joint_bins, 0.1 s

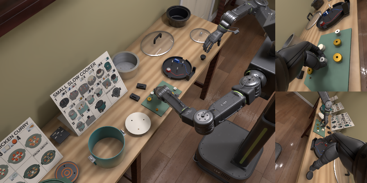R joints 90 52 -78 131 91 -63 11, 384 -60 201, 0 0 -100, 34 94 0, 81, tips 13 -10 103, 18 89 104, 3 90 105, -11 90 102, -24 88 86. L joints 68 76 -84 99 103 -42 -34, 495 335 33, 0 -1 -100, -69 72 0, 12, tips 13 -27 104, 20 -51 105, 6 -52 105, -8 -34 49, -17 -34 44. Torso joints 733. Base. Camera 28 1213 1399, 36 -48 -80, -81 -59 0

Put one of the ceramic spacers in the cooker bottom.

128 128 128 128 128 128 128 255 128 128 128 128 128 128 128 128 128 128 128 128 128 128 128 136 119 125 129 125 124 132 0 128 128 128 128 128 128 128 128 128 128 128 128 128 128 128 128 128 128 128
